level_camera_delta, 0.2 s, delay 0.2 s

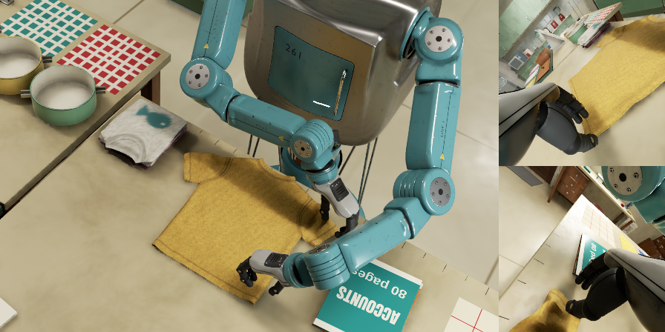R 309 1332 957, -4 100 4, 70 5 -71, 31, tips 15 24 125, 21 69 125, 4 70 126. L 153 1337 800, -5 100 3, 87 6 -49, 31, tips 15 -24 125, 21 -70 126, 4 -70 125. Base. Camera 2166, 7 77 64, 100 -9 0

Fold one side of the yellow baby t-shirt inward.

R502527500500500500501t500500499i500500500m500500500 L498524500500500500499t500500500i500500500m500500500
